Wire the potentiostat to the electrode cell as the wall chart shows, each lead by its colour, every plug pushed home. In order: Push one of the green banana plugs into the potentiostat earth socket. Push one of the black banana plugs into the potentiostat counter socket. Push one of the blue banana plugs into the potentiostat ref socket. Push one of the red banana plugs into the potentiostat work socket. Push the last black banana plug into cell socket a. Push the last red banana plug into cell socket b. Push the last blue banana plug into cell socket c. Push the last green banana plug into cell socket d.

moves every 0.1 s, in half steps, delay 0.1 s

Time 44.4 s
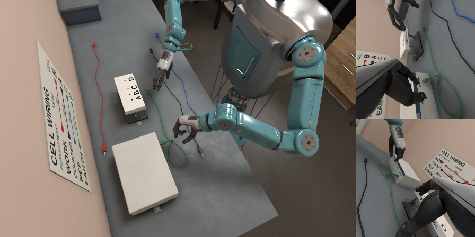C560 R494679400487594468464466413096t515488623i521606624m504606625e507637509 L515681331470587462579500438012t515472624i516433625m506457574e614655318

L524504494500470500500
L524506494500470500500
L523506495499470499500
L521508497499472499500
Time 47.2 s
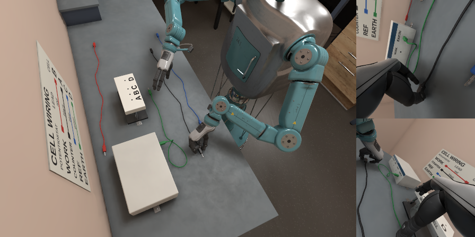C560 R494679400487594468464466413096t515488623i521606624m504606625e507637509 L537706329520587455592500540012t515472624i516433625m506457574e615673330

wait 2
Lt500496500i500504500
hold
Li500505500
Lt500497500i500505500
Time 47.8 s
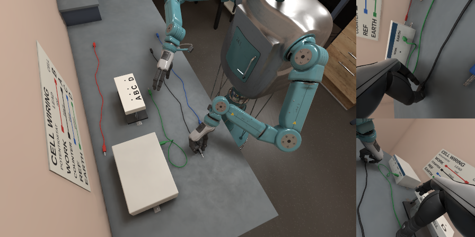C560 R494679400487594468464466413096t515488623i521606624m504606625e507637509 L537706329520587454592500540008t515469624i516436625m506457574e615673330

Lt500497500i500505500
Lt500497500i501505500
Lt500497500i501506500
Lt500501500i500502499
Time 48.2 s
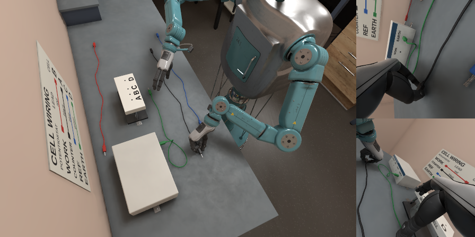C560 R494679400487594468464466413096t515488623i521606624m504606625e507637509 L537706329520587454592500540003t515467624i516441626m506457574e615673330

Lt501488496i502513495m500500499
Lt503475490i505524488m500500497
Lt503474489i505524489
Lt502482494i503516494m500500497
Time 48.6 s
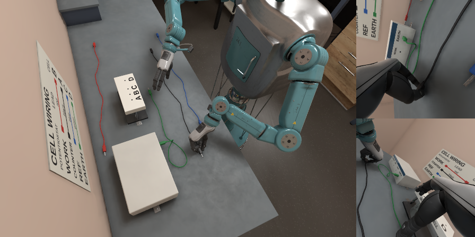C560 R494679400487594468464466413096t515488623i521606624m504606625e507637509 L537706329520587454592500540001t515466624i516444625m506456572e615673330

Lt501486495i502513495m500500497
Lm500500497
Lm500500497
hold
Lm500500497
L500494500
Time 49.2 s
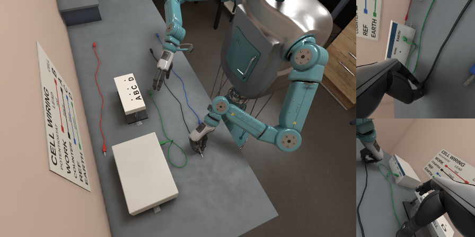C560 R494679400487594468464466413096t515488623i521606624m504606625e507637509 L537706329520587454592500540001t515466624i516443625m506456568e615673330

L501480499m500500497
L501468499e492486488
L500464500m500499497
L499468499500506500500
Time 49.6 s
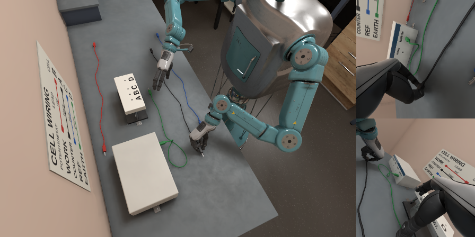C560 R494679400487594468464466413096t515488623i521606624m504606625e507637509 L537703329520587454592500540001t515466624i516443625m506456565e614672329

L499476496500516500500
L500480492500526500500
L501482489500528500500
L499484484500530500500
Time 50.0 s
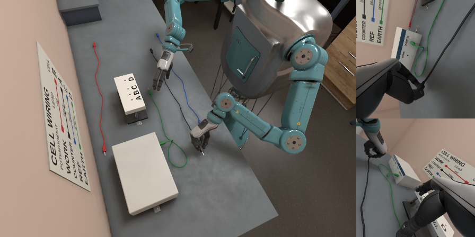C560 R494679400487594468464466413096t515488623i521606624m504606625e507637509 L536697328515587453595500530001t515466624i516443625m506455563e616669326

L498484480501530499500
L498486477501530499500
L495490474500528500500
L496492471501528501500
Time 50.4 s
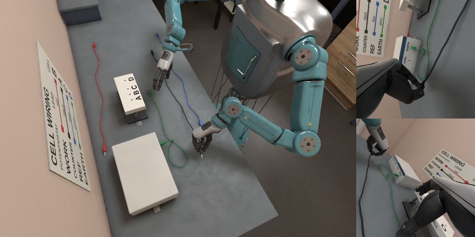C560 R494679400487594468464466413096t515488623i521606624m504606625e507637509 L536694324505587451600499509001t515466624i516443625m506455563e623662321

L496490469503530500500
L496490469501530499500t502484495i503515494
L494492467500530500500
L493494466501530501500t502481493i503518492
